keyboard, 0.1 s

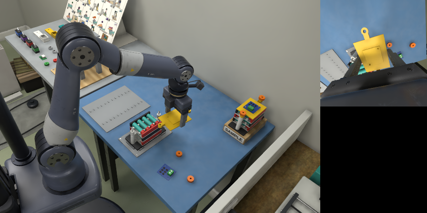R 89 739 706, 1 100 0, 59 0 -81, 79. Base. Camera 878, 3 70 72, 100 -4 0

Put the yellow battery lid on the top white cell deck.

> a24 w4 q1 x10
